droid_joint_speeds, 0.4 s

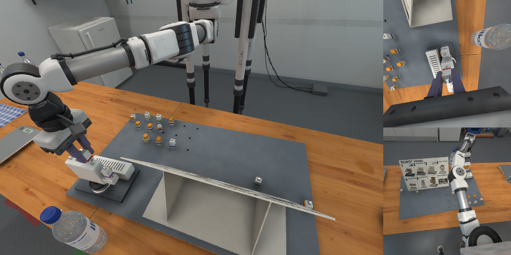R joints -13 103 101 44 -106 -92 -128, 918 -104 219, 0 0 -100, 99 14 0, 21. Torso joints 610. Base. Camera 1057 318 591, -63 -34 -70, -41 91 -8

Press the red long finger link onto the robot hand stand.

[0.03, -0.06, 0.02, -0.02, 0.05, 0.02, 0.01, 1.00, 0.000, 0.000, 0.000, 0.000]
